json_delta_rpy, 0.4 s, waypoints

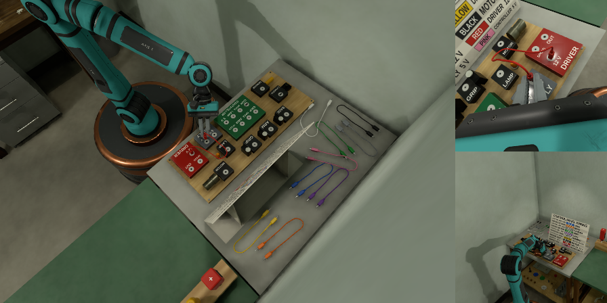R 530 184 68, 55 -37 -74, -55 -83 1, 11. Camera 1059 23 1019, -39 18 -90, 55 84 -7

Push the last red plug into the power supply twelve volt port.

{"arm": {"position": {"x": -0.2, "y": 0.2, "z": -2.7}, "rotation": {"roll": 0.0, "pitch": 0.1, "yaw": 0.0}, "grip": 0.00}}
